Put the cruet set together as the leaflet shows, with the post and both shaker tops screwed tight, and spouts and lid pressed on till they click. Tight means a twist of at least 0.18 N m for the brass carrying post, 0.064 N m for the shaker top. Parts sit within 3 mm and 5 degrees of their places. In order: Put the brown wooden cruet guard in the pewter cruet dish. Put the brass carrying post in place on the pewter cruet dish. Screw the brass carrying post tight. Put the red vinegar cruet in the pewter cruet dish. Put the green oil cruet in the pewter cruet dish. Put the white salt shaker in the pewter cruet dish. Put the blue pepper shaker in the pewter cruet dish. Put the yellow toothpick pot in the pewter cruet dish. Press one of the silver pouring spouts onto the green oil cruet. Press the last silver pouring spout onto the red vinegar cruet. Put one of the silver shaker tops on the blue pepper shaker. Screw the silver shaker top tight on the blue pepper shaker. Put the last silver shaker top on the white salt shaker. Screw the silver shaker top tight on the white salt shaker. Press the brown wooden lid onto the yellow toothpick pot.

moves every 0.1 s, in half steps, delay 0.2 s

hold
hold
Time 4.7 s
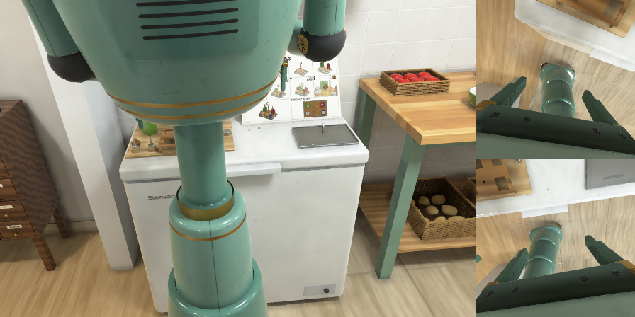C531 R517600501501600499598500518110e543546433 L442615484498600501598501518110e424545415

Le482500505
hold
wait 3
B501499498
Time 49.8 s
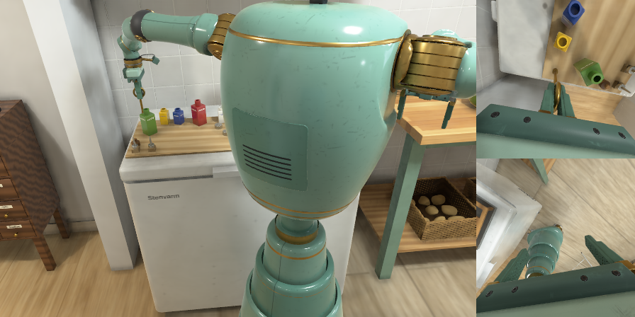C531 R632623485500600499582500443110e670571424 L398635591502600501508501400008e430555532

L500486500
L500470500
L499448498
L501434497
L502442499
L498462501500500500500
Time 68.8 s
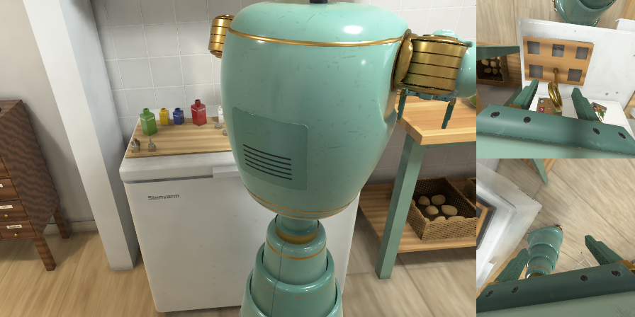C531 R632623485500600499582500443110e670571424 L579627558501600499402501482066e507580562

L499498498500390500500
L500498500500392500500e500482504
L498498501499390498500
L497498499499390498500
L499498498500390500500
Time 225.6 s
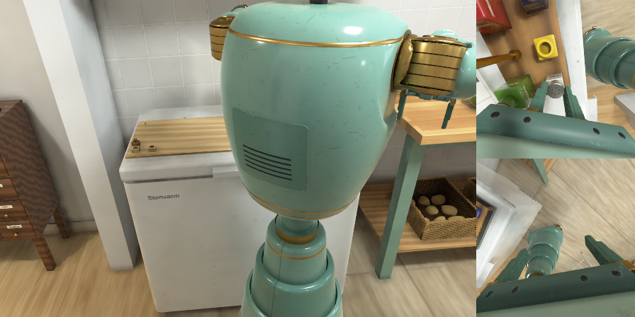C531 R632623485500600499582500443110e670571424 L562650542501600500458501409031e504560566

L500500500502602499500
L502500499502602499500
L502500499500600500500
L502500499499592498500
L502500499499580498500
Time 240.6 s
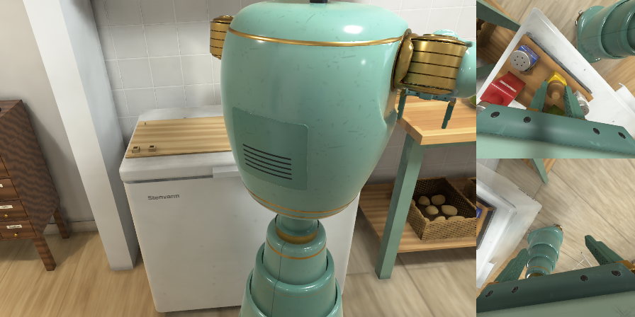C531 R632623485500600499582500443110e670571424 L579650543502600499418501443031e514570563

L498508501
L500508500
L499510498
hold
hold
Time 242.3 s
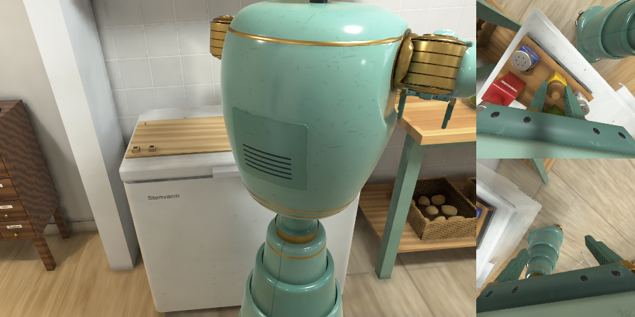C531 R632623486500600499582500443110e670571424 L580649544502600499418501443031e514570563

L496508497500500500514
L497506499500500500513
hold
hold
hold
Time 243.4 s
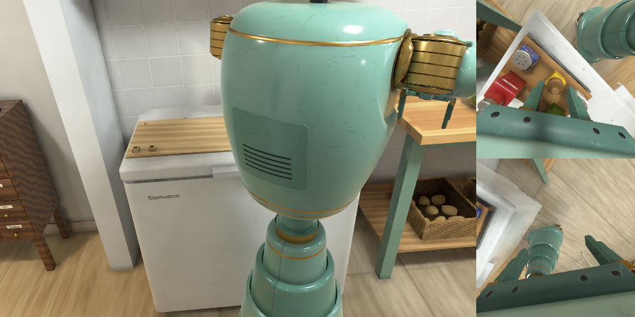C531 R632623486500600499582500443110e670571424 L579646543503600499418502443044e513569563

L509418432501500502540
L513446414501500502528
L515474408
L510490420
L506494440
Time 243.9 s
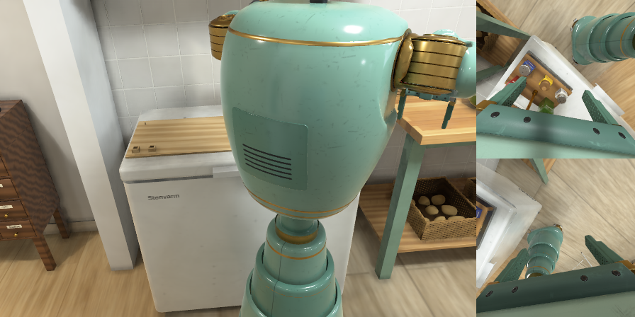C531 R632623485500600499582500443110e670571424 L582627527502600500418502443110e519554562

L504498464
L502500483
L502500495
hold
hold
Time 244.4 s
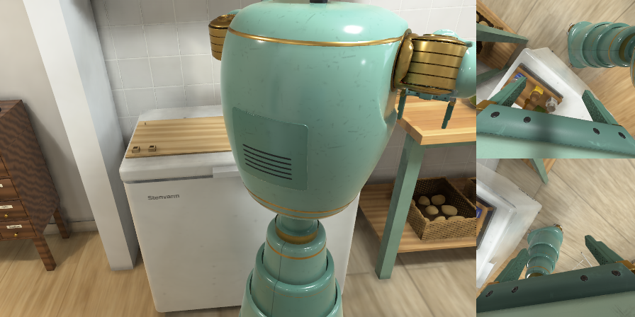C531 R632623485500600499582500443110e670571424 L584626516502600500418501443110e528552559

hold
hold
hold
hold
hold
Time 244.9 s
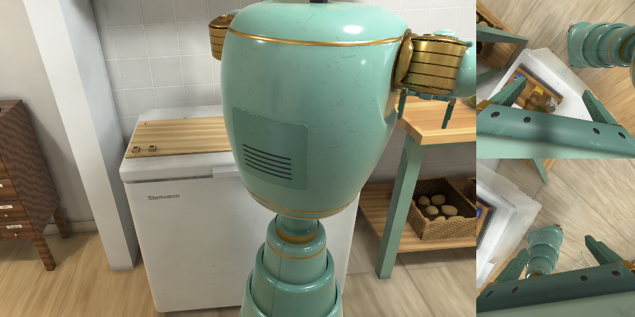C531 R632623485500600499582500443110e670571424 L584626516502600499418501443110e528552559

hold
hold
hold
hold
hold
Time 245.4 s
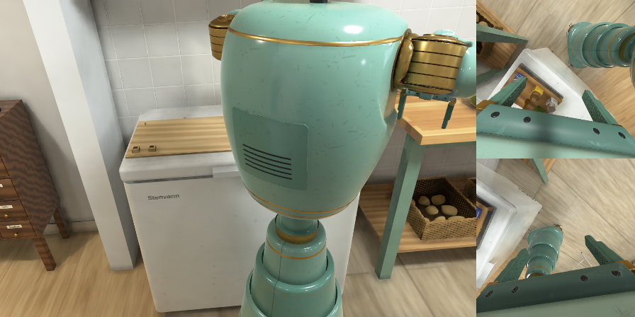C531 R632623485500600499582500443110e670571424 L584626516502600499418501443110e528552559

done
